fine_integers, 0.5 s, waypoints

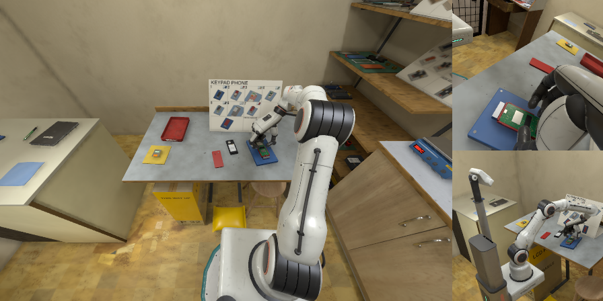R 577 -8 42, -21 -6 -97, -28 96 0, 22, tips 24 36 155, 24 97 157, 9 62 105, -14 57 94, -30 56 84. Base. Head 3 49. Camera 20 160 650, 65 3 -76, 5 -100 0
57692,-818,4160,4073,-28901,401,2196,2382,3618,15484,2399,9695,15656,889,6195,10521,-1421,5693,9372,-3047,5564,8443,0,0,0,525,8556

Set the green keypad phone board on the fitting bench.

57734,-937,2855,4092,-28919,439,2217,2358,3565,15488,2419,9706,15655,890,6191,10447,-1420,5678,9312,-3039,5591,8423,26,-24,-4,521,8555
